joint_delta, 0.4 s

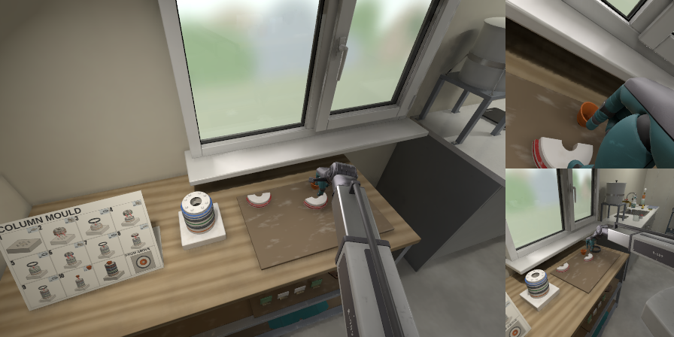R joints -16 85 163 8 -46 -9, 769 238 142, 2 5 -100, 93 36 4, 21, tips 15 20 122, 15 76 123, 6 36 87, -8 31 78, -18 32 70. Torso joints 717. Base. Camera 30 205 883, 68 30 -68, 40 -92 0

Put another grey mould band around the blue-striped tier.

R562483533482504481501t500501500i500500500m500500500r500500499l501500500 B500500500
